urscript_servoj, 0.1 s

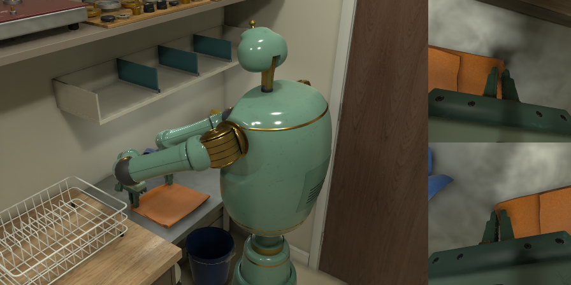R joints 63 -1 -81 49 88 -92 -11, 508 -6 880, 1 0 -100, -100 0 -1, 6. L joints 69 29 -95 71 97 -80 -21, 509 194 878, 1 -1 -100, 100 0 1, 9. Torso joints 437. Base. Camera -610 1098 1919, 54 -69 -48, -79 -61 -1
servoj([1.0971, -0.0191, -1.4100, 0.8606, 1.5277, -1.6053, -0.2001]) # right
rq_move(241) # right
servoj([1.2121, 0.4979, -1.6539, 1.2324, 1.6985, -1.3972, -0.3736]) # left
rq_move(233) # left
set_torso([0.437])
set_base([0.000, 0.000, 0.0000])

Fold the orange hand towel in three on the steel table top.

servoj([1.0977, 0.0376, -1.4244, 0.9979, 1.5097, -1.6263, -0.1106]) # right
rq_move(255) # right
servoj([1.2284, 0.5423, -1.6623, 1.3333, 1.6534, -1.3909, -0.3069]) # left
rq_move(243) # left
